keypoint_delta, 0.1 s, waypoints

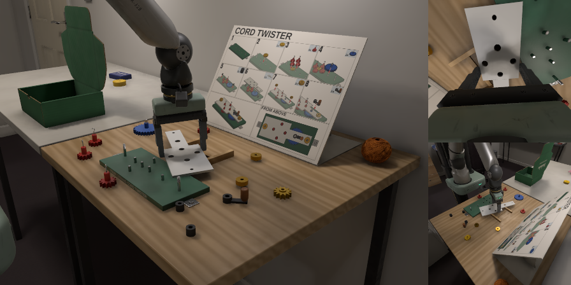R -78 354 830, 3 100 3, -96 4 -27, 87. Camera 383, -1 38 93, 100 2 0

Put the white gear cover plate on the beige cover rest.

R500460501490501495510499501
